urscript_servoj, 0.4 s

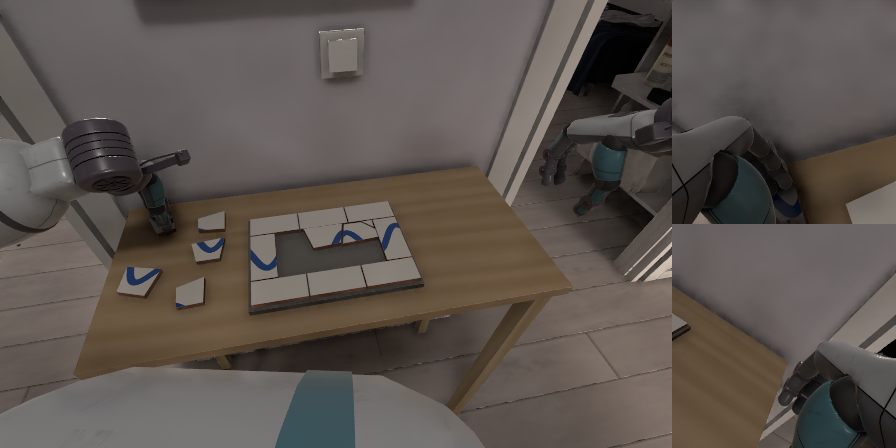R joints 34 114 -25 110 110 -25 -4, 614 -575 148, 1 0 -100, 98 21 1, 56, tips 21 20 153, 30 96 155, 6 96 155. L joints 84 47 -64 125 30 -106 94, 657 183 28, 0 0 -100, -84 -54 0, 37, tips 22 -29 153, 30 -85 154, 6 -88 154. Torso joints 380. Camera 153 -208 525, 70 4 -71, 4 -100 -1
servoj([0.5925, 1.9888, -0.4344, 1.9220, 1.9198, -0.4413, -0.0779]) # right
rq_move(135) # right
set_thumb([0.021, 0.020, 0.153]) # right
set_index([0.030, 0.096, 0.155]) # right
set_middle([0.006, 0.096, 0.155]) # right
servoj([1.4594, 0.8182, -1.1256, 2.1844, 0.5189, -1.8566, 1.6379]) # left
rq_move(175) # left
set_thumb([0.022, -0.029, 0.153]) # left
set_index([0.030, -0.085, 0.154]) # left
set_middle([0.006, -0.088, 0.154]) # left
set_torso([0.380])

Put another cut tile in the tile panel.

rq_move(134) # right
set_thumb([0.021, 0.019, 0.153]) # right
servoj([1.4615, 0.8176, -1.1231, 2.1856, 0.5208, -1.8599, 1.6368]) # left
rq_move(207) # left
set_thumb([0.023, -0.038, 0.151]) # left
set_index([0.030, -0.079, 0.153]) # left
set_middle([0.006, -0.084, 0.153]) # left
